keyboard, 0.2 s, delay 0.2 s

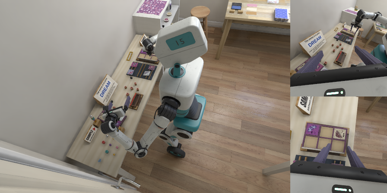R -56 1105 1124, 14 90 40, 94 1 -35, 65. L -285 926 549, 5 47 88, 94 -31 11, 128. Base. Camera 1181, -11 85 52, 99 12 0

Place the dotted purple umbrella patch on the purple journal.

R> a8 f9 s28
